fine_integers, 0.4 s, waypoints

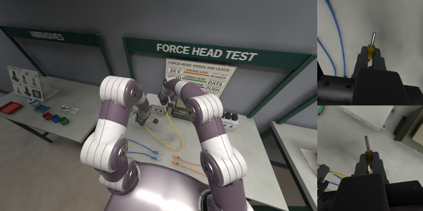R 537 141 1092, 23 19 -96, 64 -77 0, 14. L 392 258 993, 9 23 -97, 94 -35 1, 14. Base. Camera 19 25 1635, 65 19 -73, 29 -96 0
53716,14085,109190,-28331,-10164,-4238,1352,39190,25843,99314,-24567,-17037,-3096,1353,0,0,0

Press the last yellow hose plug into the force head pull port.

50634,956,115392,-29901,-5840,-4694,0,39878,17419,111222,-26831,-13301,-3666,0,-4,2,-1
